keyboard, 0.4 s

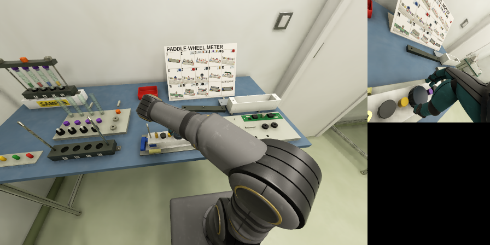R -24 441 372, 0 100 0, 73 0 68, 54, tips 13 6 104, 20 72 105, 5 73 105. Base. Head -7 47. Camera 530, 0 73 68, 100 0 0

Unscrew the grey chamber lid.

> d1 f4 w1
